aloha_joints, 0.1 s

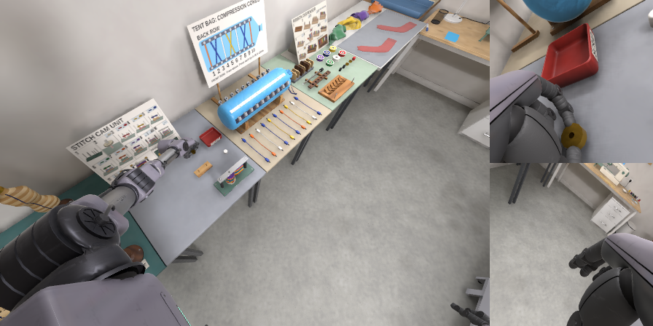R joints -8 58 125 41 -69 32, 455 -425 329, 0 0 -100, 100 0 0, 96, tips 15 -12 123, 26 105 124, 5 106 125, -16 106 122, -40 102 103. L joints 8 38 43 59 -24 -22, 386 654 0, 2 0 -100, -93 -36 -2, 11, tips 15 -27 108, 22 -62 109, 5 -44 64, -12 -42 57, -27 -39 53. Torso joints 802. Base. Head 45 62. Camera 205 45 916, 33 33 -88, 71 -71 0
[0.133, 0.655, 0.747, 1.032, -0.422, -0.380, 0.11, 0.015, -0.027, 0.108, 0.022, -0.062, 0.109, 0.005, -0.044, 0.064, -0.012, -0.042, 0.057, -0.027, -0.039, 0.053, -0.135, 1.020, 2.181, 0.708, -1.199, 0.552, 1.00, 0.015, -0.012, 0.123, 0.026, 0.105, 0.124, 0.005, 0.106, 0.125, -0.016, 0.106, 0.122, -0.040, 0.102, 0.103, 0.802, 0.000, 0.000, 0.000, 0.786, 1.083]

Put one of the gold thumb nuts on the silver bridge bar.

[0.097, 0.665, 0.806, 0.986, -0.431, -0.305, 0.00, 0.016, -0.034, 0.106, 0.022, -0.055, 0.106, 0.005, -0.045, 0.063, -0.012, -0.043, 0.056, -0.027, -0.040, 0.051, -0.134, 1.020, 2.181, 0.708, -1.199, 0.551, 1.00, 0.015, -0.012, 0.123, 0.026, 0.105, 0.124, 0.005, 0.106, 0.125, -0.016, 0.106, 0.122, -0.040, 0.102, 0.103, 0.802, 0.000, 0.000, 0.000, 0.788, 1.080]
